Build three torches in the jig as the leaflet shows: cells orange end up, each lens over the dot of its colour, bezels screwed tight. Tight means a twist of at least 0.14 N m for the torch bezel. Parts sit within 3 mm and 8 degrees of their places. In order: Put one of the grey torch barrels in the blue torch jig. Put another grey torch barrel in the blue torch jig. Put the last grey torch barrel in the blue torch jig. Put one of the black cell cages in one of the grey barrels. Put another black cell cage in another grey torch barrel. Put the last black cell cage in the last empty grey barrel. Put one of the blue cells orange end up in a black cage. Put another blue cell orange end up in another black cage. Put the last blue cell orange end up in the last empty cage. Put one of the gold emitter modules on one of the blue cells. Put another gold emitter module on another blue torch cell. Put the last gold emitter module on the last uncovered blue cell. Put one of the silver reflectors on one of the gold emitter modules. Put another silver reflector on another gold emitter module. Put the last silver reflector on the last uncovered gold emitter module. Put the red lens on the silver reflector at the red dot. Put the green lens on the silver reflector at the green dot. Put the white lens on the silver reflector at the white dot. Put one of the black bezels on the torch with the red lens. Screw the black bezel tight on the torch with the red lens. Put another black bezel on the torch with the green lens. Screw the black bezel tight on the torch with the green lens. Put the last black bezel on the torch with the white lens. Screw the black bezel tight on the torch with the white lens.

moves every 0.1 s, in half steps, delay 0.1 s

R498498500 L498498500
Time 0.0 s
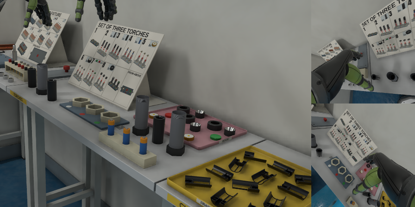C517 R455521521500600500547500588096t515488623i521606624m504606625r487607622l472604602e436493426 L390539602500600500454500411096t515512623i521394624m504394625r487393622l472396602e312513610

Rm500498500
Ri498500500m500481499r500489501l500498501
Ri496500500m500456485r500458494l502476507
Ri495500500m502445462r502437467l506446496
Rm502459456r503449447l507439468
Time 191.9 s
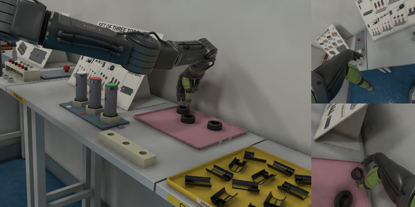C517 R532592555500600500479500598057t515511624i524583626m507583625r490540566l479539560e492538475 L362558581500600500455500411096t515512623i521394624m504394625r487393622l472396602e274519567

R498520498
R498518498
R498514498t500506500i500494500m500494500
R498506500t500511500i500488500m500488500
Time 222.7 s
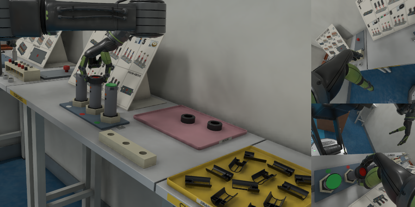C517 R457572539501600500402501518041t514519624i524575625m506574625r490540563l479539557e497515464 L362558581500600500455500411096t515512623i521394624m504394625r487393622l472396602e274519567

R502498498500596500500
R500498498502588500500r500500497l500500498e503482438
R500498498502580500500
R500498498500574500500r500501497l500500498
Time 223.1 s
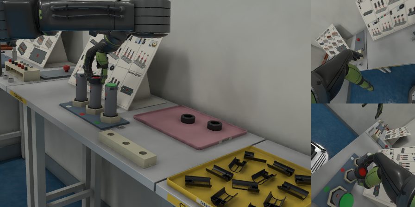C517 R457572539500600500435500576041t515519624i524574625m506574625r491540560l479540554e498512451 L362558581500600500455500411096t515512623i521394624m504394625r487393622l472396602e274519567

R498498498500572500500
R498498496500570500500e500506494
R498500496500572500500t503518497r499501499l500501499e502524504
R498500498500580500500e503536524
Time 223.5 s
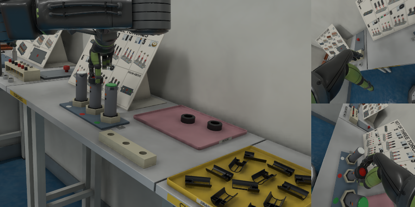C517 R457572539500600500491500600041t515519624i524574625m506574625r490541557l479540552e498513450 L362558581500600500455500411096t515512623i521394624m504394625r487393622l472396602e274519567

R498500498500588500500
R500500498500594500500r500501499l500501499
R500500500498592500500
R498500500498584498500e485492597
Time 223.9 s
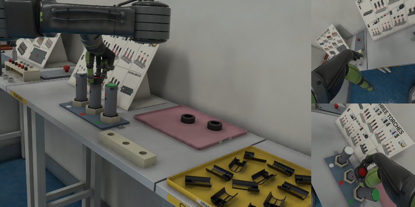C517 R457572539499600501556500583040t515519624i524575625m506574625r490542556l478542551e497517463 L362558581500600500455500411096t515512623i521394624m504394625r487393622l472396602e274519567

R498500498498566498500
R500498498498536498500
hold
hold
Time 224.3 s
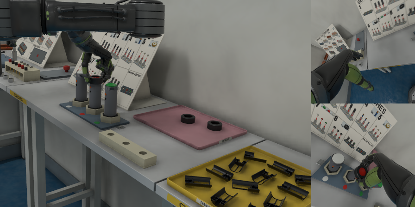C517 R457572539500600500579500561041t516519624i524575625m506574625r490542556l478542551e495516474 L362558581500600500455500411096t515512623i521394624m504394625r487393622l472396602e274519567

hold
hold
R500500498500510500500t502520495i498489498m500491497r500501500
R500500498500522500500t502523495i498488498m500490497
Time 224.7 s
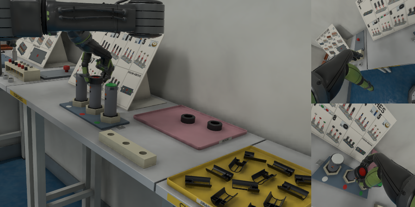C517 R457572539500600500580500561040t516519624i524575625m506574625r490542556l478542551e495516475 L362558581500600500455500411096t515512623i521394624m504394625r487393622l472396602e274519567

R500500498500526500500e488496531
R500500498500526500500i499487498
R500500498500526500500
R500500498500528500500e487492529
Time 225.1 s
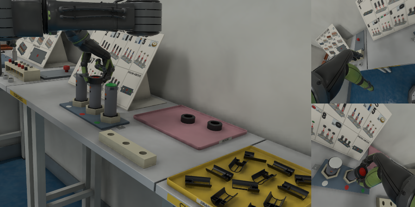C517 R457572539500600500590500544040t514519624i524574625m507574625r490543556l478542551e493516480 L362558581500600500455500411096t515512623i521394624m504394625r487393622l472396602e274519567

R500500498500528498500e489480529
R500500496500526498500t505522495i498489498m499490497e485476529
R502502498500526500500t506521496e489472523
R502500496500526500500e485472523
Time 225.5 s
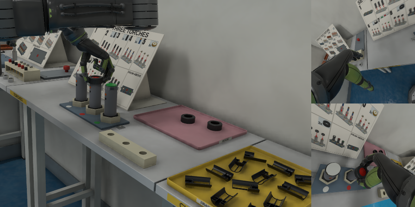C517 R457572539500600501597500523040t513519624i525574626m506574625r490543556l478542551e490511486 L362558581500600500455500411096t515512623i521394624m504394625r487393622l472396602e274519567

R502500496500528500500t507519496i498490498m499491497e485474523
R502500498498526500500e487478521
R502500498498520500500m500492497e489482517
R502500498500514500500t508519496m500492498
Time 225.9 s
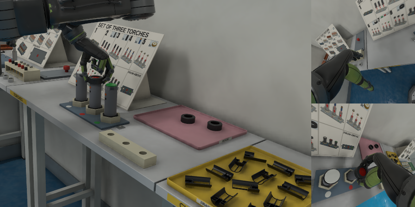C517 R457572539500600500600500506040t513519624i525573625m506573625r490543556l478542551e487506490 L362558581500600500455500411096t515512623i521394624m504394625r487393622l472396602e274519567

R502500498500510500500t508521496i497490498e492490508
R502500498500510500500t509522495m499491498e492490508
R502500498500510500500e492490508
R502500498500510500500e492490508
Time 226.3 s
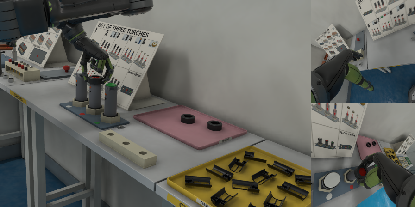C517 R457572539500600500600500499040t513519624i524574625m506573625r490543556l478542551e486504492 L362558581500600500455500411096t515512623i521394624m504394625r487393622l472396602e274519567

R502500498500510500500e492494508
R502500498500510500500e494494506
R502500498500510500500e494492506
R502500498500510500500e492492508
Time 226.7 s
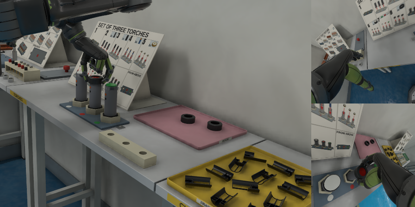C517 R457572539500600500600500492039t513519624i524574625m506573625r490543556l478542551e485502493 L362558581500600500455500411096t515512623i521394624m504394625r487393622l472396602e274519567

R502500498500510500500t510521496i498489498e492492508
R502498498500498500500e502504498
hold
Rt511521495m500492497
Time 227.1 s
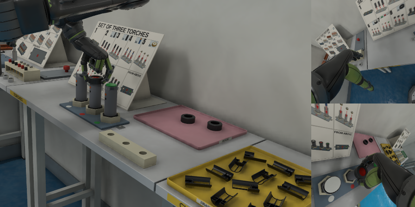C517 R457572539500600500600500493039t513519624i524574625m506572625r490543556l478542551e485502493 L362558581500600500455500411096t515512623i521394624m504394625r487393622l472396602e274519567

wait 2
Rt506512498i499494499m500496499
Rt500501500i500499500m500499500
Rt500498500i500502500m500502500
Rt500496500i500504500m500504500
Rt502493500i500508500m500509500r500499502l500499501
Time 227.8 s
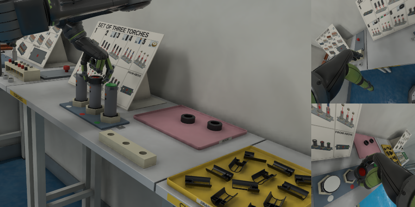C517 R457572539500600500600500492043t512516624i524575626m506574625r490543556l478542551e485502493 L362558581500600500455500411096t515512623i521394624m504394625r487393622l472396602e274519567

Rl500498504
Rt502497500r500498506l500499503
Rt501500500r500499504l501499505
R498492498t501501500
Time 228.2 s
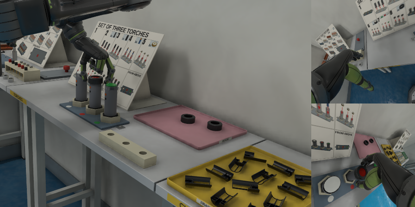C517 R457572539500600500600500492057t514510624i524582626m506582625r490541560l478540554e485502493 L362558581500600500455500411096t515512623i521394624m504394625r487393622l472396602e274519567

R500480498r500500502l500500503e496472496
R502462496500498500500i500501500m500501500l500500502e491452490
R508444496500496500500r500500502l500500502e491442480
R518440495500494500500r500500502e498446466
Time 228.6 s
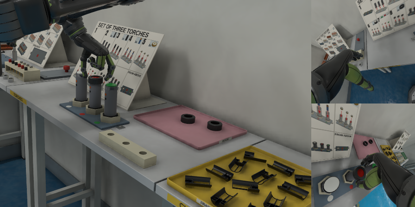C517 R457566539500600500600500493056t515511624i524582626m506582625r490541563l478540558e483493491 L362558581500600500455500411096t515512623i521394624m504394625r487393622l472396602e274519567

R536450492500490500500e513466451
R553468487500482500500r500500502l500499501e527490437
R571488484502472500500r500499501e538510420
R585506484502464500500r500499501e545534406
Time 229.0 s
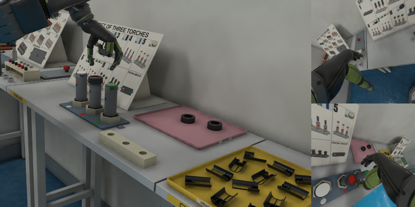C517 R466557537500600500600500504057t515511624i524583626m506583625r490541565l478539559e489489477 L362558581500600500455500411096t515512623i521394624m504394625r487393622l472396602e274519567

R593518481500460500500
R595528479500456498500
R595530481502456498500
R595530481502456500500
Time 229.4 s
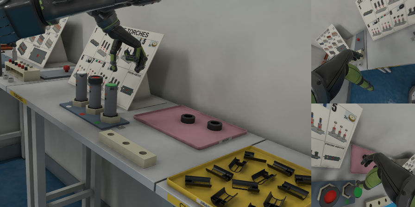C517 R490563533500600500592500539057t515511624i524583626m506583625r490540566l478539560e496501454 L362558581500600500455500411096t515512623i521394624m504394625r487393622l472396602e274519567

R595530481502456500500
R595532481502456498500
R595532483502456498500
R595530483502456500500
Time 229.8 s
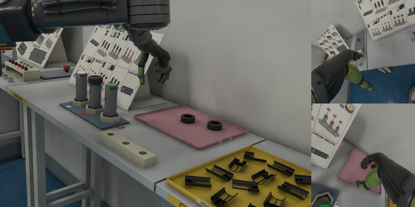C517 R508570529500600500577501564057t515511624i524583626m506583625r490540566l478539560e496511436 L362558581500600500455500411096t515512623i521394624m504394625r487393622l472396602e274519567

R595530483500456500500
R593528483502458498500
R587526483502460498500
R585526484502462500500
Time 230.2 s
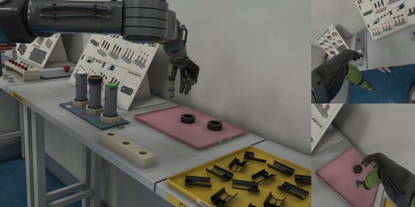C517 R529577525500600499552501585057t515511624i524583626m506583625r490540566l478539560e496514433 L362558581500600500455500411096t515512623i521394624m504394625r487393622l472396602e274519567

R587528485502464498500e510516534
R585532486502466498500e510528546
R573536486502474498500
R558536489502484498500
